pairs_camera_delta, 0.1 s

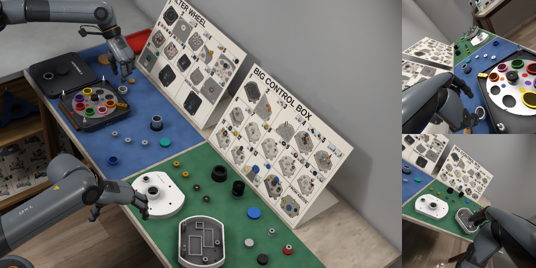R -203 188 1348, -8 70 71, 93 -20 30, 96, tips 17 -13 122, 29 106 123, 6 107 125, -18 107 121. L -277 -203 1912, -8 70 71, -71 -54 45, 20, tips 17 -21 124, 26 -72 125, 6 -44 74, -13 -40 66. Base. Camera 2180, 8 -70 -71

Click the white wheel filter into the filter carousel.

R: position x=+0 y=+0 z=+0 rotation rx=+0.0 ry=+0.0 rz=+0.0 | L: position x=+7 y=+12 z=+18 rotation rx=-0.3 ry=+2.4 rz=+2.5 grip=+4 thumb thumb_x=+0 thumb_y=+3 thumb_z=+0 index index_x=+0 index_y=-3 index_z=+0 middle middle_x=+0 middle_y=+0 middle_z=+0 ring ring_x=+0 ring_y=+0 ring_z=+0
